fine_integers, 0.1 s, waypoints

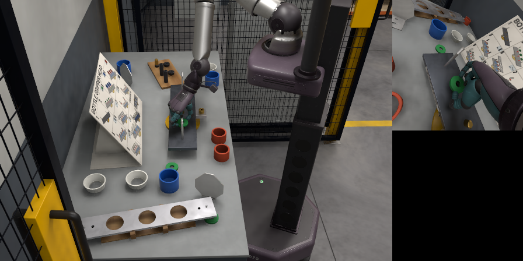R 370 217 76, 0 0 -100, 42 91 0, 27, tips 16 18 107, 17 75 107, 6 45 65, -10 42 58, -22 41 52. Base. Camera -118 1324 1033, 28 -72 -63, -93 -36 0
37040,21667,7593,-6731,-30673,-10,2676,1643,1823,10654,1660,7531,10734,629,4468,6479,-1024,4225,5785,-2176,4070,5224,0,0,0

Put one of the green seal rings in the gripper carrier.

37012,21535,6984,-6640,-30700,-10,1248,1643,2137,10589,1715,7123,10628,627,4476,6480,-1031,4239,5772,-2147,4071,5213,0,0,0
